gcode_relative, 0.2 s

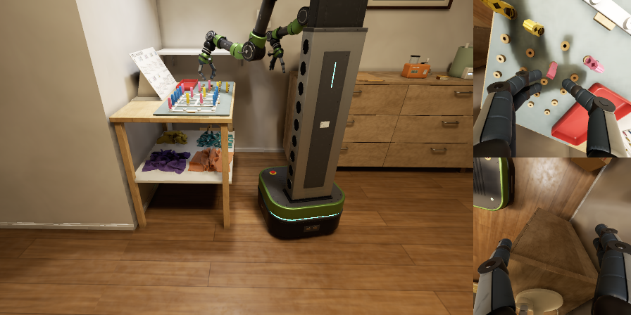R 618 0 867, 2 -6 -100, 94 35 0, 126, tips 0 -75 146, 12 74 147, -12 74 147. L 452 531 858, 2 -10 -99, -21 97 -10, 31, tips 0 25 145, 12 -24 146, -12 -24 146. Base. Camera -1268 637 1188, 87 -15 -48, -17 -99 0

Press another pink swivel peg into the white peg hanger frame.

T2 G91 G1 X0.2 Y-0.3 Z-13.6 A-0.2 B-0.2 C-0.4 S31.7
